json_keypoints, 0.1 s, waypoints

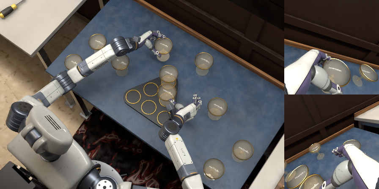R 609 -176 918, 52 63 -57, 77 -64 -1, 96, tips 15 -12 123, 21 103 125, 4 106 125, -13 107 122, -28 104 102. L 760 80 904, 35 -74 -58, -90 -43 0, 82, tips 15 4 125, 20 -96 127, 4 -91 126, -12 -92 122, -28 -93 108. Base. Camera 39 -521 2560, 26 28 -92, 65 -76 -5
{"right": {"points": [547.1, -252.6, 986.9, 564.5, -139.6, 918.3, 654.0, -213.4, 917.6], "thumb": [15.2, -12.2, 123.0], "index": [21.5, 103.0, 125.1], "middle": [3.6, 106.0, 125.3], "ring": [-12.7, 106.8, 121.9], "little": [-28.1, 104.1, 102.4]}, "left": {"points": [718.1, 168.1, 974.2, 713.4, 57.9, 904.5, 806.0, 101.5, 904.4], "thumb": [15.1, 3.8, 125.1], "index": [20.2, -96.1, 127.0], "middle": [4.0, -90.9, 125.6], "ring": [-12.5, -91.7, 121.7], "little": [-28.0, -93.0, 107.9]}, "base": [0.0, 0.0, 0.000]}

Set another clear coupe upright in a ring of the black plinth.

{"right": {"points": [557.1, -291.3, 995.0, 582.7, -180.7, 925.1, 666.2, -261.3, 924.5], "thumb": [15.1, -12.4, 123.3], "index": [21.6, 106.3, 124.0], "middle": [3.6, 106.2, 125.3], "ring": [-12.6, 105.9, 122.0], "little": [-27.5, 104.2, 102.1]}, "left": {"points": [670.8, 159.9, 992.1, 665.6, 54.8, 919.6, 747.2, 87.6, 919.5], "thumb": [16.2, -7.7, 127.0], "index": [20.8, -92.7, 127.5], "middle": [4.0, -91.3, 125.6], "ring": [-12.5, -91.6, 121.7], "little": [-27.8, -93.0, 108.0]}, "base": [-0.6, 0.0, 0.000]}
